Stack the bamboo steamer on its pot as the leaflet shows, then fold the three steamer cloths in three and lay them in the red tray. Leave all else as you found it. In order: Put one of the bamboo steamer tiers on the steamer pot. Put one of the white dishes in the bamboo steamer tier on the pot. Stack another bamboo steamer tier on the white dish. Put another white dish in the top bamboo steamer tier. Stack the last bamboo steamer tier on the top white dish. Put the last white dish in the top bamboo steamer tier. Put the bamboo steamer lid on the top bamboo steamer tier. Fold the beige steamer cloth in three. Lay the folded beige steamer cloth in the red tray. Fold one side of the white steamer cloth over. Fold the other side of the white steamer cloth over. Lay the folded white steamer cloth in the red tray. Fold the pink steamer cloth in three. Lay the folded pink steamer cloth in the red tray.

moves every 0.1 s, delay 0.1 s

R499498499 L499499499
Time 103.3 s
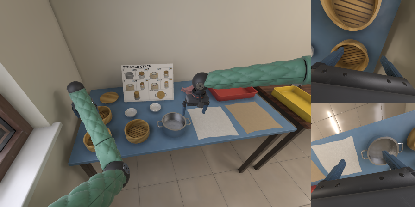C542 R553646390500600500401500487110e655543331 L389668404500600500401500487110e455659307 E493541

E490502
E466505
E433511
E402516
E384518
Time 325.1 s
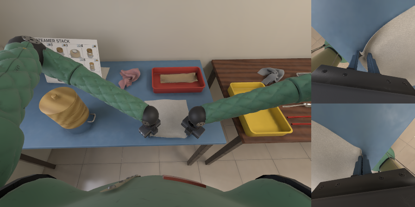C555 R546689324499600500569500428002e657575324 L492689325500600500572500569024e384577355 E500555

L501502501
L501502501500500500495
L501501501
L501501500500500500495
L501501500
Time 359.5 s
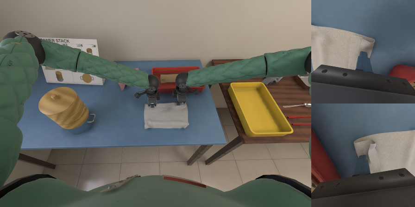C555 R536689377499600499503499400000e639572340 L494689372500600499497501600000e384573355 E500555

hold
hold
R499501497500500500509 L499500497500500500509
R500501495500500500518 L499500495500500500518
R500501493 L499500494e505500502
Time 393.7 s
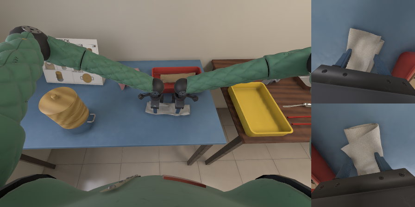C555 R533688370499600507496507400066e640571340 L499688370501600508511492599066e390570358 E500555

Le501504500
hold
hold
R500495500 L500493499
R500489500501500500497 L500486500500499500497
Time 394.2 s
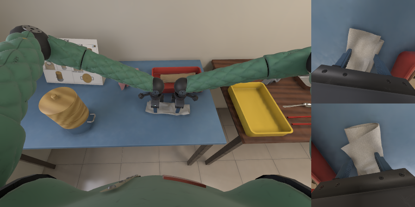C555 R533688371499600507496507400066e639571340 L499688371501600508511492599066e390570358 E500555

R500485499501502500496 L498482500500497500503
R502484498501506500506 L495482499500493499495
R505484498500511500500 L492483498500488499500e491495497
R507484499499515500496 L490485498499484499500e489497496
R508486498499517500500 L489486499498482499492e488500495
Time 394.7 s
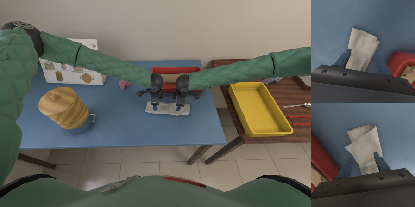C555 R534681370500600508487508401062e643568338 L498680371501600507500493600066e386566357 E500555

R508489497499517500500 L490488499498482499495e489502495
R506491496499517501500 L493492499499482499500e492504496
R505494496500517501497 L495497499499482499500e495507497
R504497495500517500507 L496499499498482499500e496509497
R504497495499517500500 L497498499498482498497e497509497
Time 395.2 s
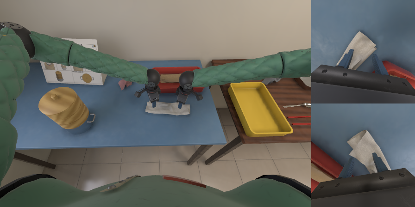C555 R539676369501600506453506412055e648568333 L494675371501600505463496593056e380567354 E500555

R503497494499517501500 L496498499499482498507
R503498493500517501497 L495499499499482499500
R503498493500517500500e502504498 L496498499499482499500
R503498493499517500500e502504498 L496498499499482499496
R503499494499517501500e502505497 L496499499499482499500
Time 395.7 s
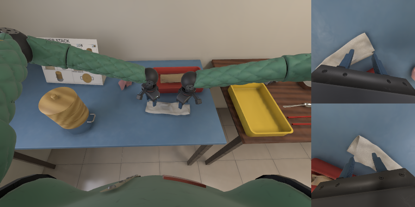C555 R541675367502600505429504430052e651570331 L492675371502600503436499577053e376569352 E500555

R503499494500517501497 L497499499498482498500
R503499493500517500507 L496499500498482498500
R503498493499517500500 L495499500499482499497
R502498493499517501500 L497498500499482499500e498506498
R502498493499517501497 L498499500499482499500
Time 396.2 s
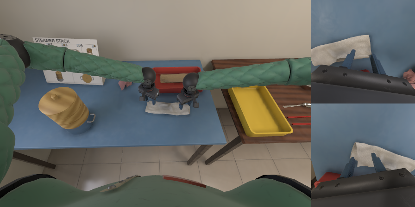C555 R543675364502600503410503456049e653572327 L490675371504600501414503551046e373573349 E500555

R503499494500516501507 L498501500499483499500
R502499495500517501500e501503498 L497503499499482499500
R501501495499517500500e499504500 L498505499498482498500
R501502497499517500500 L499505499498483498500
R500504498499517501500 L499503499499490499500
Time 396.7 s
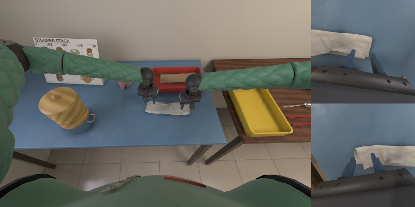C555 R545676361501600501400501491046e656576324 L490677372506600499401506515046e370578347 E500555

R499504499500516501500 L500500499500497500500
R499503499500510500500
hold
hold
hold
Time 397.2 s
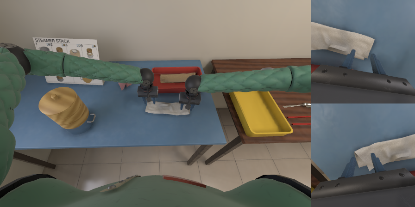C555 R545678361500600500400500509046e656578323 L490677372507600499401507509046e370579346 E500555

hold
hold
R498498499
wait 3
R498504499
R496509500
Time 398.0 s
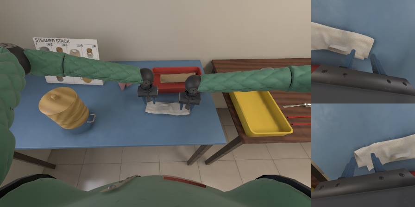C555 R544678361500600500400500509046e656578323 L490677372507600499401507509046e370579346 E500555

R495512500
R495512499
R496509498e493505506
R497506497
R499505497
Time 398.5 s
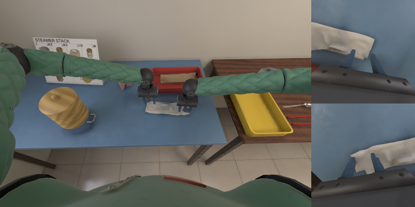C555 R543684361500600500400500509046e654581325 L490677372507600499401507509046e370579346 E500555

R500505496
R500503496
R500503495
R500503495
R500502494
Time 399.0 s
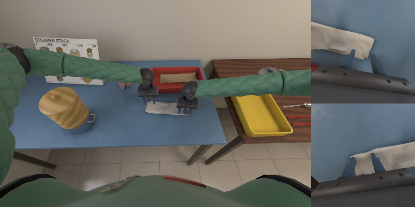C555 R543687359500600500400500509046e654583324 L490677372507600499401507509046e370579347 E500555

R500501494
R500501494
R500501494
R500501496
R500501498
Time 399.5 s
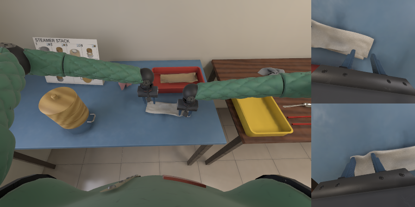C555 R543688357500600500400500509046e654584323 L490677372507600499401507509046e370579347 E500555

hold
hold
R499496499
R499491499
R499488499
R500487501
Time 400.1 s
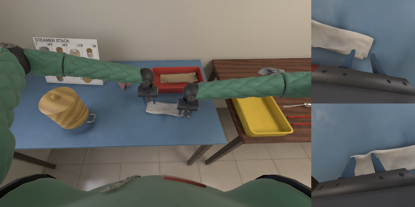C555 R543686357500600500400500509046e655583323 L490677372507600499401507509046e370579346 E500555

R502489504500500501500e501492502
R504490507500500502500
R505491510500500502500
R506492511501500502500
R506493511501500502500
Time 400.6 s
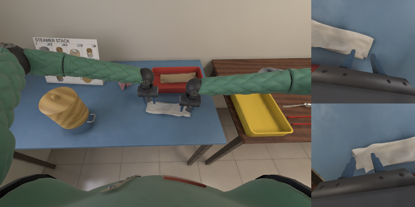C555 R545681361497600500400497509046e657579322 L490677372507600499401507509046e370579347 E500555

R505493510500500502500
R505493510500500502500
R506493509500500502500
R504495505
hold
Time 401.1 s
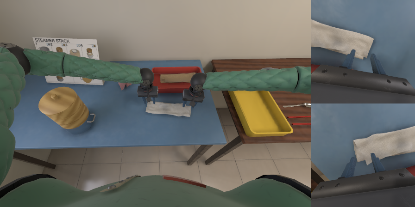C555 R549678366493600500401493509046e660577319 L490677372507600499401507509046e370579346 E500555

hold
R498504498501501500500 L499505498500501500500
R498509497501502500500 L500510497500502500500
R499511496500503500500 L500512497501502500500
R499510496 L499511498501502500500e506505502
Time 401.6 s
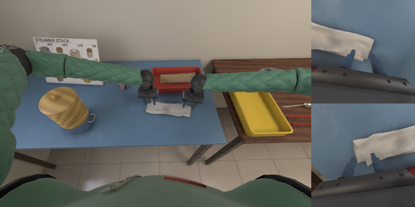C555 R549681366493600501401493511046e660578319 L490680371506600499401507511046e371580346 E500555

R499509497500501500500 L499510498
R499508498 L499509499
R499508498 L499509499
R498507498e494503506 L500508499
R499505499 L500505499
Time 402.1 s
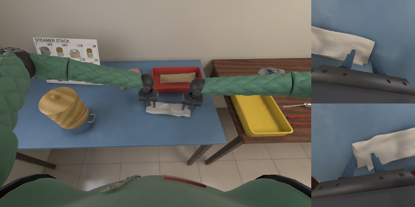C555 R549687365493600501401493513046e659582319 L490686371506600499401506513046e372583346 E500555

R500503500 L499504499
R500503499 L499504500
R500503499 L499503500
hold
hold
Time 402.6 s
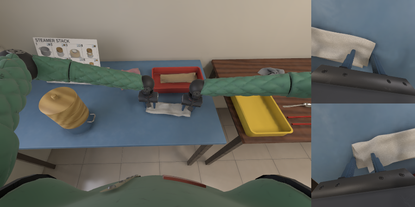C555 R549689365493600501401493513045e658582320 L490689372506600500401506513046e373585347 E500555

R498503499500500500495 L500501499500500500494
R496503500 L501500499
R496503500500500501493 L502500499500500499493
R495503499500500501500 L503500499500500499493
R495503498500500501493 L504500499
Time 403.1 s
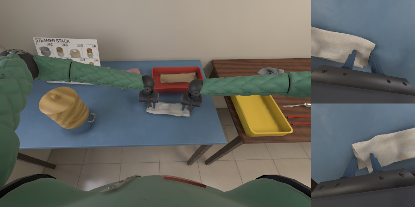C555 R548689366494600501401494513039e658582321 L491689372506600499401506512034e373585347 E500555

R495503498 L504500498500500499493
R496502499500500501493 L503500499
R495502499 L503500499500500499493
R495502499500500500494 L503500498
R496502499 L502500497500500500494
